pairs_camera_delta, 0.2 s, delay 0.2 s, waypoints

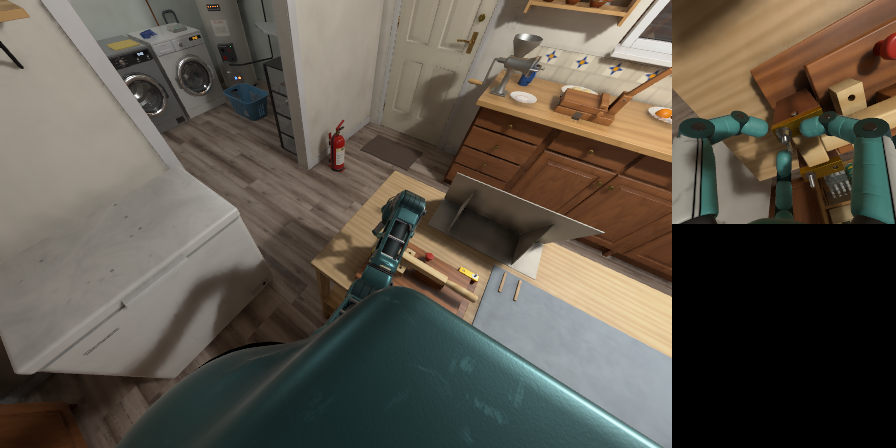R 191 33 798, 0 59 81, -7 80 -59, 40, tips 0 -29 136, 24 14 137, -25 14 137. Base. Head -53 54. Camera 791, 0 -59 -81

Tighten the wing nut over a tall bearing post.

position x=+0 y=-1 z=+1 rotation rx=-0.1 ry=-22.9 rz=-31.0 grip=+1 thumb thumb_x=+0 thumb_y=-1 thumb_z=+0 index index_x=+0 index_y=+0 index_z=+0 middle middle_x=+0 middle_y=+0 middle_z=+0 | base forward=+0 left=+0 turn_left=+0.0
